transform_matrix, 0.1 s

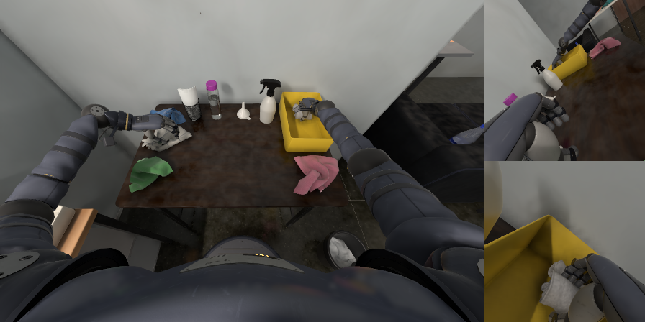R 795 -315 714, 29 0 -96, 96 0 29, 54, tips 15 12 125, 21 82 125, 4 82 125, -13 82 122, -28 84 109. L 545 291 803, 10 -30 -95, -33 89 -32, 40, tips 15 -19 124, 21 -75 126, 4 -75 126, -13 -75 121, -27 -77 109. Base. Head 0 57. Camera 120 0 1301, 54 0 -84, 0 -100 0
right matrix: 0.003 0.957 0.290 0.795 1.000 -0.004 0.003 -0.315 0.004 0.290 -0.957 0.714; gripper: 0.054; thumb: 0.015 0.012 0.125; index: 0.021 0.082 0.125; middle: 0.004 0.082 0.125; ring: -0.013 0.082 0.122; little: -0.028 0.084 0.109
left matrix: -0.940 -0.325 0.105 0.545 -0.342 0.891 -0.298 0.291 0.004 -0.316 -0.949 0.803; gripper: 0.040; thumb: 0.015 -0.019 0.124; index: 0.021 -0.075 0.126; middle: 0.004 -0.075 0.126; ring: -0.013 -0.075 0.121; little: -0.027 -0.077 0.109
base: 0.000 0.000 0.000
head: 0.002 1.001

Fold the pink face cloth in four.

right matrix: 0.003 0.957 0.290 0.795 1.000 -0.004 0.003 -0.315 0.004 0.290 -0.957 0.713; gripper: 0.057; thumb: 0.015 0.011 0.124; middle: 0.004 0.085 0.125; ring: -0.012 0.084 0.122; little: -0.028 0.085 0.109
left matrix: -0.940 -0.325 0.105 0.545 -0.342 0.891 -0.298 0.290 0.004 -0.316 -0.949 0.803; index: 0.021 -0.074 0.126; middle: 0.004 -0.074 0.125; ring: -0.013 -0.075 0.122
